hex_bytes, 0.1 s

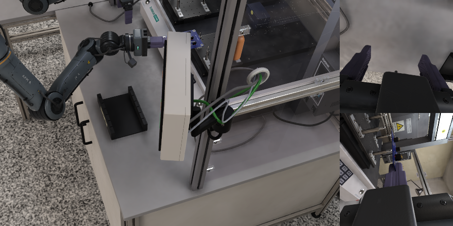R 57 1202 1240, 100 0 9, 0 -100 -1, 1. L -114 1285 1486, 0 100 0, 35 0 -94, 94. Camera 1486, 4 80 60, 100 -6 0

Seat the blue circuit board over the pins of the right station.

8478058FD800800800FEE800800800800800800000
